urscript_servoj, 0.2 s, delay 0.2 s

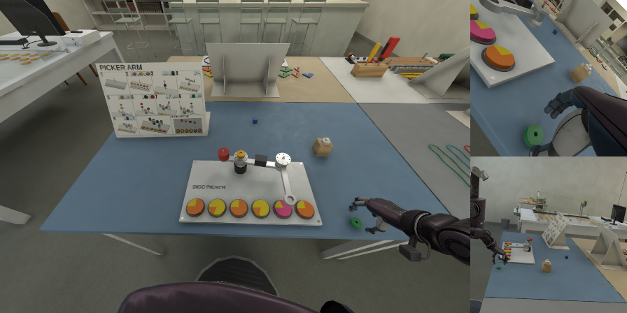R joints 107 106 -124 132 70 -44 7, 337 -322 42, 0 0 -100, 92 39 0, 48, tips 13 12 105, 19 72 106, 5 73 105, -8 34 55, -18 33 50. Torso joints 635. Base. Camera 124 11 511, 62 12 -77, 19 -98 0
servoj([1.8711, 1.8514, -2.1652, 2.2959, 1.2213, -0.7598, 0.1294])
rq_move(102)
set_thumb([0.013, 0.012, 0.105])
set_index([0.019, 0.072, 0.106])
set_middle([0.005, 0.073, 0.105])
set_ring([-0.008, 0.034, 0.055])
set_little([-0.018, 0.033, 0.050])
set_torso([0.635])
set_base([0.000, 0.000, 0.0000])

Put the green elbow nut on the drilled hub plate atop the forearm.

servoj([1.7983, 1.8275, -2.1579, 2.2816, 1.1806, -0.6950, 0.1578])
rq_move(117)
set_thumb([0.013, 0.011, 0.104])
set_index([0.020, 0.068, 0.105])
set_middle([0.005, 0.067, 0.105])
set_ring([-0.008, 0.034, 0.056])
set_base([0.000, 0.000, -0.0003])
